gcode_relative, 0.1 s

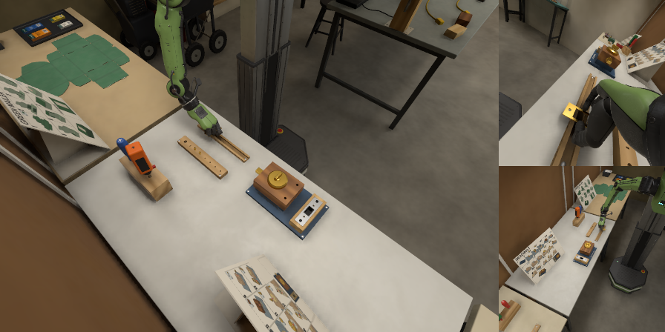R 35 -463 17, 1 11 -99, 100 3 2, 14, tips 17 26 107, 17 66 108, 6 44 65, -10 42 58. Base. Camera 610 -843 806, -38 39 -84, 71 70 1

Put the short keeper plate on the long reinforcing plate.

G91 G1 X0.0 Y0.0 Z0.0 A0.0 B0.0 C0.0 S0.0
